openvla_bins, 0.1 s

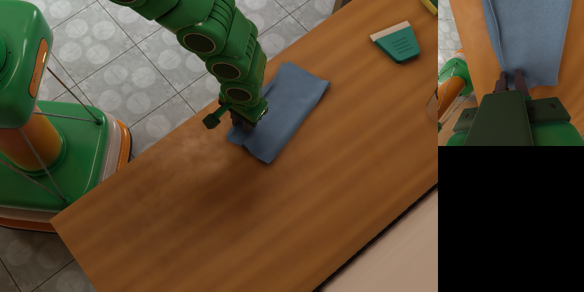R 54 -53 1157, 3 38 92, 79 55 -26, 19. Camera 1073, -4 -38 -92

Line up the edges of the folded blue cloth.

129 128 128 128 128 128 51
